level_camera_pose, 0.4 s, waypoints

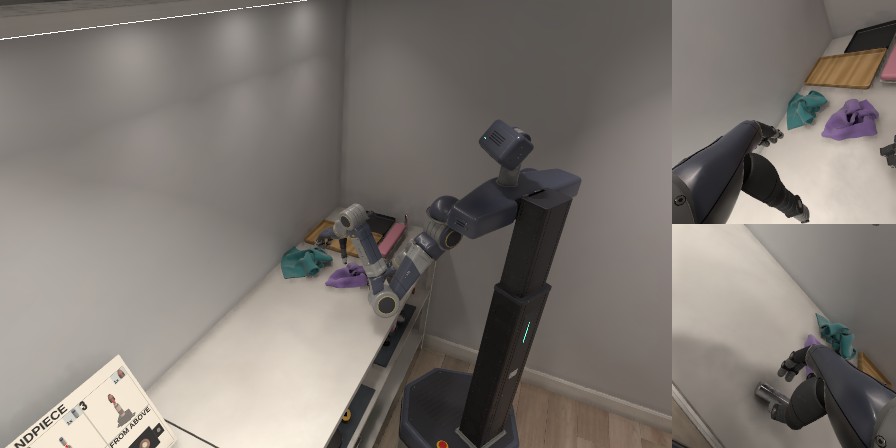R 205 1133 1398, 0 100 0, -99 0 16, 37, tips 16 21 124, 23 73 125, 6 74 125, -10 40 66, -22 39 60. L 19 908 1336, 0 100 0, 56 0 -83, 96, tips 15 12 123, 21 -106 124, 4 -106 125, -13 -107 122, -28 -104 102. Base. Camera 1179, 1 51 86, 100 -2 0
R551783600500600500401500516037t500500500i500500500m500500500r500500500l500500500 L505727584500600500556500417096t500500500i500500500m500500500r500500500l500500500 B500500500

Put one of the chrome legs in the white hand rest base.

R552790600500600500401500515033t499500501i501499501m500499501r500500499l501500500
